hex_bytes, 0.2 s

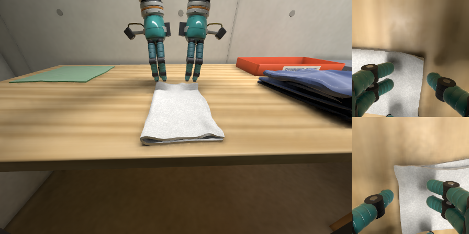R 45 107 425, -8 99 -10, 4 -10 -99, 40, tips 0 -29 145, 12 27 147, -12 27 147. L -47 107 423, 9 99 -11, -2 12 99, 40, tips 0 29 146, 12 -28 147, -12 -28 147. Base. Head 0 32. Camera 154, 0 53 85, 100 0 0

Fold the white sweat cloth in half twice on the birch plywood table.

8097F7825800800800AE88008008008008008008008008008048048207F57FF804AF2800800800800800800800800800800800800800800
